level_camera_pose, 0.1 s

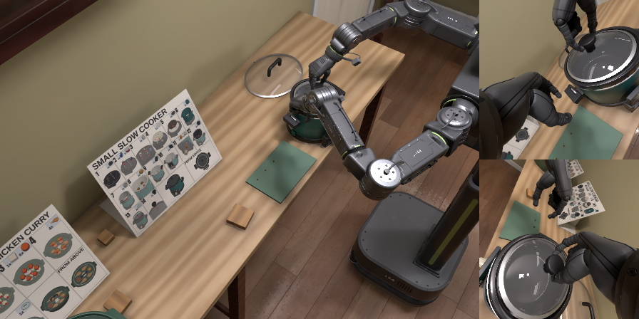R 269 1190 1220, 0 100 1, -91 0 -42, 17, tips 3 18 105, 22 58 105, 5 37 58, -8 33 53, -18 33 48. L 206 1200 1088, 1 100 0, 49 0 -87, 22, tips 13 -15 105, 13 -63 105, 5 -36 62, -8 -34 55, -18 -33 50. Base. Camera 1399, 0 80 60, 100 0 0
R567798555500600501409500458017t500500500i500500500m500500500r500500500l500500500 L551800522501600500549500413022t500500500i500500500m500500500r500500500l500500500 B500500500

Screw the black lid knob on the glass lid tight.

R567798555500600501409500458004t514517495i493486495m500500499 Lt499500500
